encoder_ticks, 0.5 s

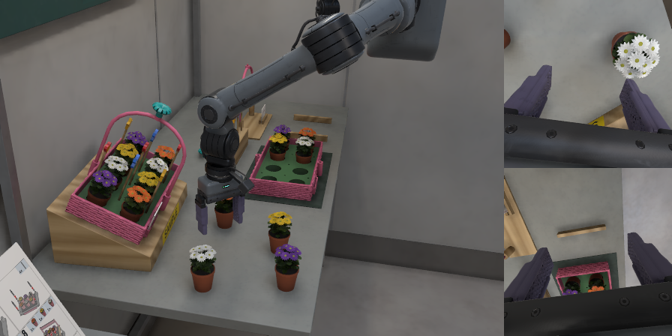R joints 89 104 -101 133 -81 -8 28, 240 -460 282, 0 0 -100, -100 -1 0, 93. L joints 86 75 -121 92 -55 -2 61, 380 522 146, 0 0 -100, 71 71 -1, 86. Torso joints 627. Base. Camera 92 1612 834, 18 -88 -43, -98 -21 3
3063,3231,899,3566,1124,1957,2372,93,3030,2901,666,3091,1420,2029,2745,86,627,0,0,2048

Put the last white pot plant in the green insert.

3061,3230,896,3564,1127,1954,2371,93,3013,2889,634,2905,1461,2138,2612,86,629,0,0,2048
